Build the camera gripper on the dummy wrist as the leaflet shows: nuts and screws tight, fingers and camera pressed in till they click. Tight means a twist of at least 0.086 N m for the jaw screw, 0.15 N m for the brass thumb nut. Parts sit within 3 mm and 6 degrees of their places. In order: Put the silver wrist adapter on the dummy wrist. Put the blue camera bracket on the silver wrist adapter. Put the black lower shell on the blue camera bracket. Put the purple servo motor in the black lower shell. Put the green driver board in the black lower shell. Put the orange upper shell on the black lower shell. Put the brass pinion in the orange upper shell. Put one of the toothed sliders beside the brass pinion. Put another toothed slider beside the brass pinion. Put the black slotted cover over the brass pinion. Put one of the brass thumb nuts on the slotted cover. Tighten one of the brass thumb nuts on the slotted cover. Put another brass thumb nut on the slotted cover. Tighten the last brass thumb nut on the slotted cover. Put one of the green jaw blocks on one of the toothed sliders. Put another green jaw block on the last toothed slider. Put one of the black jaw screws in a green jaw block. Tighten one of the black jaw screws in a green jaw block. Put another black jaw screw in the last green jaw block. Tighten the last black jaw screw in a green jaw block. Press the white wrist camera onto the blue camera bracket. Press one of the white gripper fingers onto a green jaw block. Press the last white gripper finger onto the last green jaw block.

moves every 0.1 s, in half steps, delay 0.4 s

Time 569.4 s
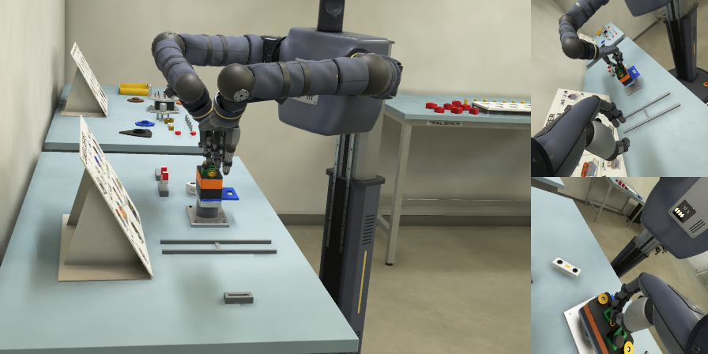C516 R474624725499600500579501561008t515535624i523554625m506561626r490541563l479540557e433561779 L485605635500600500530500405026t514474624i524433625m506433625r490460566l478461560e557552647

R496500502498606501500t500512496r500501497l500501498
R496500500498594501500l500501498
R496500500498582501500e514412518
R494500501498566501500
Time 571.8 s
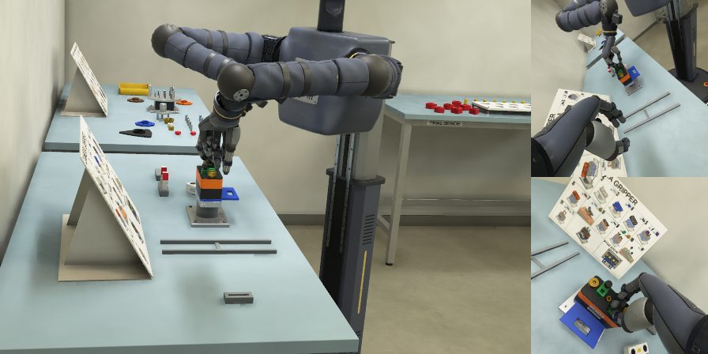C516 R475624724501600499407500464006t512535624i523551624m506561626r490543556l478542551e434556778 L485605635500600500530500405026t514474624i524433625m506433625r490460566l478461560e557553646

Rt500499500i500501500m500501500
Rt500498500i500503500m500502500
R495498504503498501500t500497500i500505500m500503500
R493498509500492500500t501496500i501507501m500504500r500500501
R494496511500484500500t502495500i501512501m500503500r500497503l500499501
R498492510500466500500t503496500i500512501m500500499r500498506l501498505
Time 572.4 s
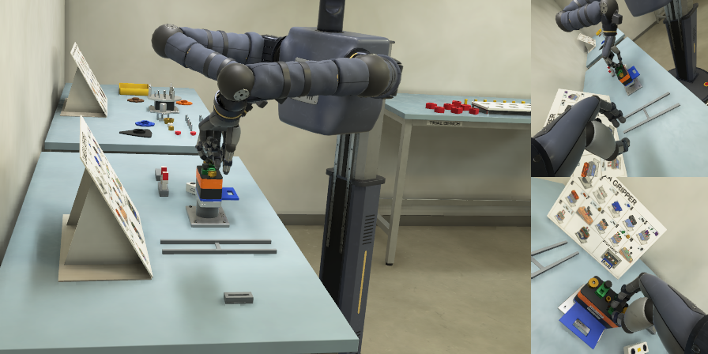C516 R474624724500600500407500464008t512534624i523551624m506563626r490543556l478542551e434556778 L485605635500600500530500405026t514474624i524433625m506433625r490460566l478461560e557553646

R497488503500444500500t502499500r500499504l500498504e481474558
R498490501500418500500i500502500r500500503e477470584
R499492503500398500500r500500502l501498503e477476608
R499496503500388500500i500498500e479482618
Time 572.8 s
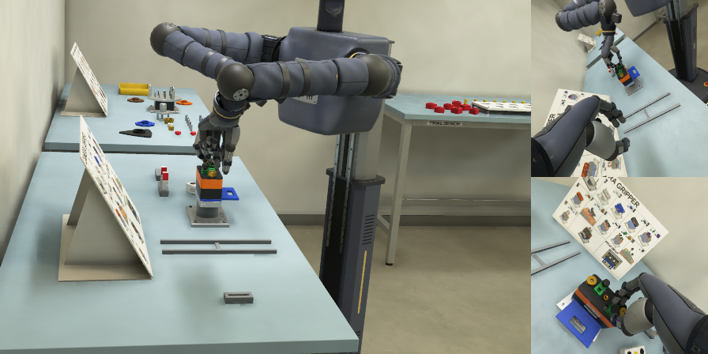C516 R473624726500600500410500456020t513529624i524561625m506566626r490541558l478541551e432555781 L485605635500600500530500405026t514474624i524433625m506433625r490460566l478461560e557553646

R499498503499390498500r500500502
R498498501499400498500r500500502l500500501e499468570
R500498500499412498500r500500502e512442528
R501498497497430499500r500500502l500501501
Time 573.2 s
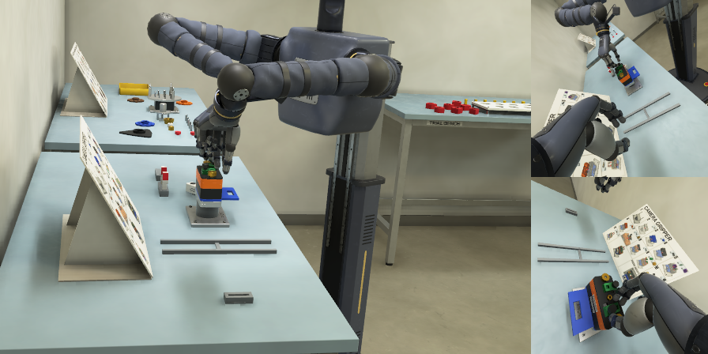C516 R473622726500600501454501411022t515528624i524566625m506565625r490540562l479538556e428549797 L485605635500600500530500405026t514474624i524433625m506433625r490460566l478461560e557553646

R498498496497444499500r500500502
R497500497499450498500l500501501e504492494
R497500499500452500500
R500500500500444500500l500500501e482570508
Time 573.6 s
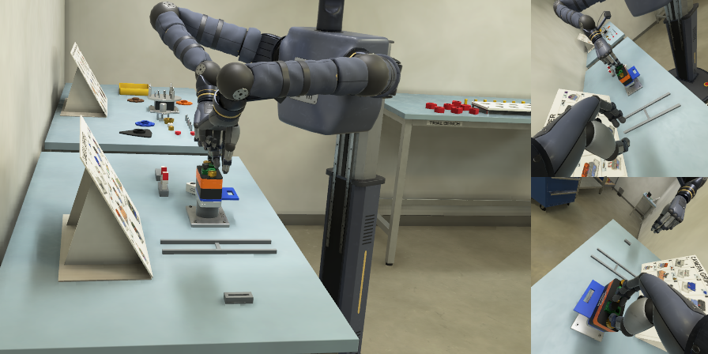C516 R473622727499600501522501403022t515528624i524565625m506565625r490540564l479538558e427542811 L485604635500600500530500405026t514474624i524433625m506433625r490460566l478461560e557553646

R500500500500432500500
R498502501499420498500
R500502500499414498500
R502504499500418500500
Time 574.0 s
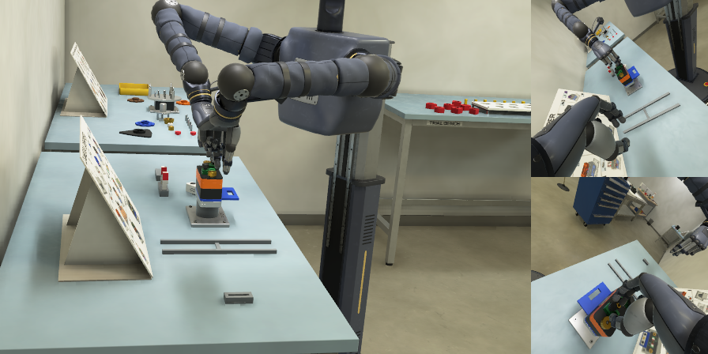C516 R473622726499600500556501417022t515528624i524565625m506565625r490540566l479539559e428539811 L485605635500600500530500405026t514474624i524433625m506433625r490460566l478461560e557553646

R502508499500432500500
R502510499500450500500e506514454
R500510500500468500500
R500506500500484500500
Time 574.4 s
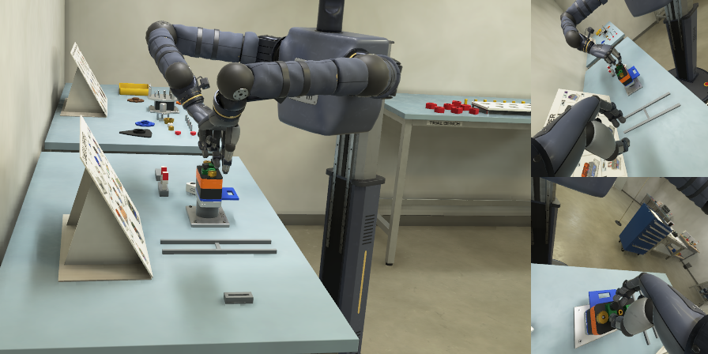C516 R473622726500600500592500462022t515528624i524565625m506565625r490540566l478539560e425556807 L485605635500600500530500405026t514474624i524433625m506433625r490460566l478461560e557553646

R500504500500494500500
hold
R500500500
hold
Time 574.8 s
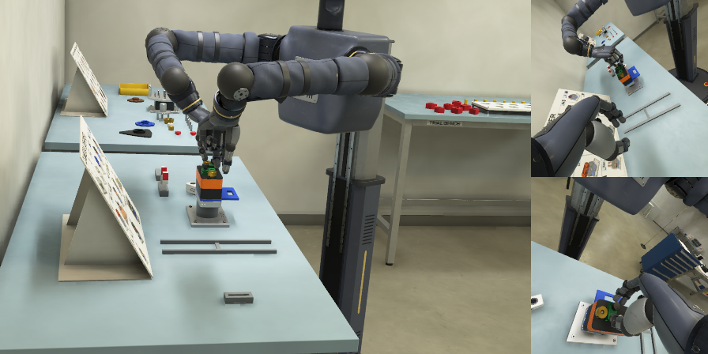C516 R473624726501600500600499494022t515528624i524565625m506565625r490540566l478539560e426560798 L485605635500600500530500405026t514474624i524433625m506433625r490460566l478461560e557552646

Rt500504500i500495500m500495500
hold
Rt500504500i500495500m500495500
Rt500504500i500499500m501500500
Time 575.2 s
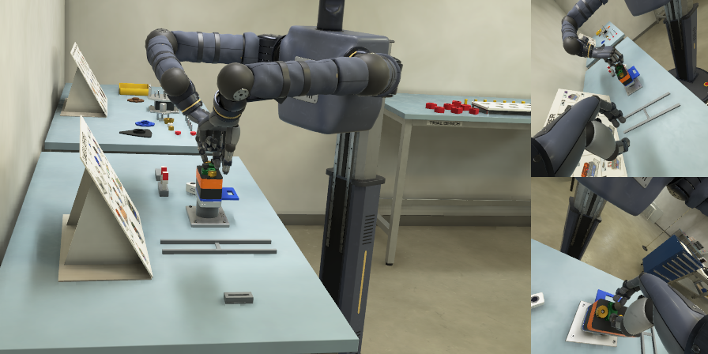C516 R473624726501600500600499495022t515528624i524565625m506565625r490540566l478539560e426561797 L485605635500600500530500405026t514474624i524433625m506433625r490460566l478461560e557552646

R498500501501502502500t500504500m500501500
Ri500501500
R498502501500512500500t500504500
R500502500500532500500t500501500i500498499m500499499
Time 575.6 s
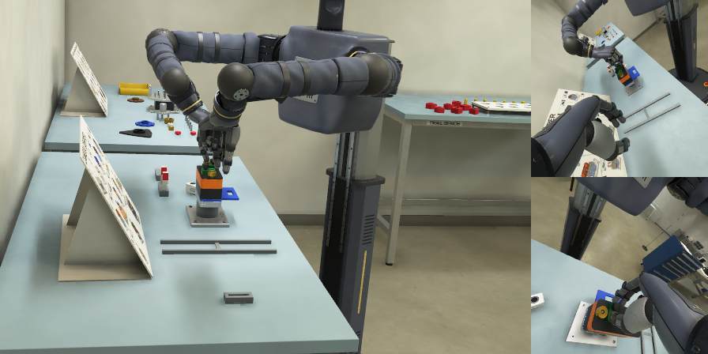C516 R473624726500600500600500495014t515532624i524561626m506561626r490540566l478539560e426561797 L485605635500600500530500405026t514474624i524433625m506433625r490460566l478461560e557552646

R500500500500556500500t501507498i499494498m500495498r500500499l500501499e494486542
R500500500500580500500t502515494i498490497m500491496r500500497l501501498
R500498500498590501500t503521491i498488496m500489495l501501497e498454557
R501498497498586501500i498488496r500500497
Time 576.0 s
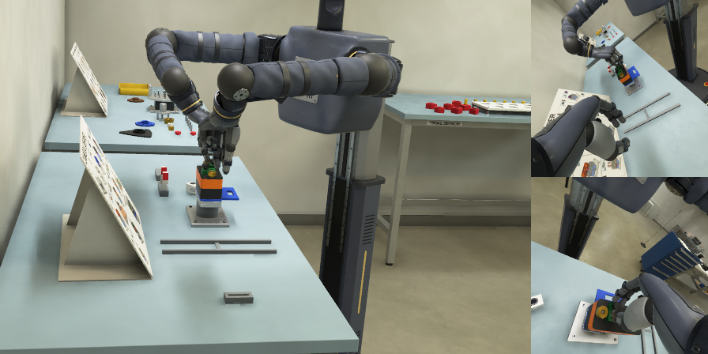C516 R473624726500600500599500488012t515536624i524562626m506563626r490540566l478539560e426560798 L485605635500600500530500405026t514474624i524433625m506433625r490460566l478461560e557552646

R500498496498574501500r500500497l501500498
R498498494498562501500t507519493i497490497m499488496r500500497l500500498e513432501
R498498494500556500500t509519493i497491497m499488495r500500497l500500498e511450495
R498500496500554500500t510519493r500500497l500500498e500494504
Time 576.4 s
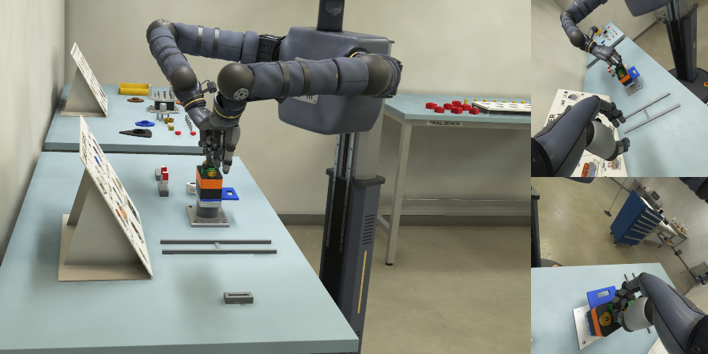C516 R473625726499600501577501436007t512538623i524559625m507562625r490540563l479540557e425555808 L485605636500600500530500405026t514474624i524433625m506433625r490460566l478461560e557553646

R498500496500554500500
R496500495500556500500t512520492r500501497l500501498
R496498495498556501500
R496498495499550503500
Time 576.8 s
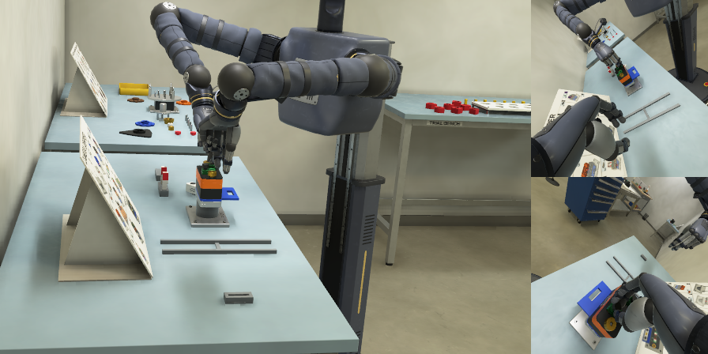C516 R474624726500600501541501409006t510538623i524558625m507560625r490540560l479540555e427542810 L485604635500600500530500405026t514474624i524433625m506433625r490460566l478461560e557553646

R495498493501540502500t513521491r499501499l500501498
R495498493501528502500
R496500495500516500500t514521492i497490496m499492497r500501499
hold
